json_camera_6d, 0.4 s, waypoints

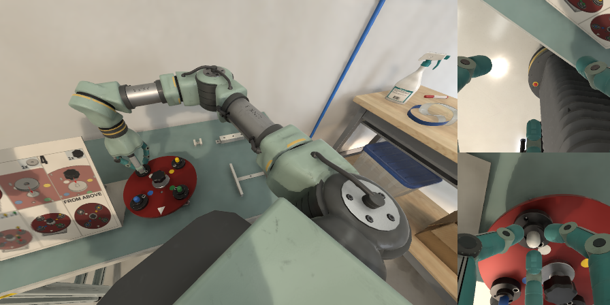R -308 45 528, 0 68 73, 99 -9 9, 25, tips 0 -20 147, 19 10 147, -17 10 146. L -490 179 229, 0 68 73, 16 -72 67, 94, tips 0 55 147, 48 -27 147, -48 -27 146. Base. Camera 531, 0 -68 -73
{"right": {"position": [-0.308, 0.045, 0.528], "rotation": [-0.127, -0.727, 0.675, 0.992, -0.092, 0.088], "gripper": 0.025, "thumb": [0.000, -0.020, 0.147], "index": [0.019, 0.010, 0.147], "middle": [-0.017, 0.010, 0.146]}, "left": {"position": [-0.490, 0.179, 0.229], "rotation": [-0.987, -0.120, 0.106, 0.160, -0.723, 0.672], "gripper": 0.094, "thumb": [0.000, 0.055, 0.147], "index": [0.048, -0.027, 0.147], "middle": [-0.048, -0.027, 0.146]}, "base": [0.000, 0.000, 0.000]}

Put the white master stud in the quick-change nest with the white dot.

{"right": {"position": [-0.303, 0.020, 0.499], "rotation": [-0.237, -0.712, 0.661, 0.971, -0.174, 0.161], "gripper": 0.084, "thumb": [0.000, -0.052, 0.147], "index": [0.045, 0.026, 0.147], "middle": [-0.045, 0.026, 0.146]}, "left": {"position": [-0.490, 0.179, 0.229], "rotation": [-0.987, -0.117, 0.109, 0.160, -0.719, 0.677], "gripper": 0.093, "thumb": [0.000, 0.055, 0.147], "index": [0.048, -0.027, 0.147], "middle": [-0.048, -0.027, 0.146]}, "base": [0.000, 0.000, 0.000]}
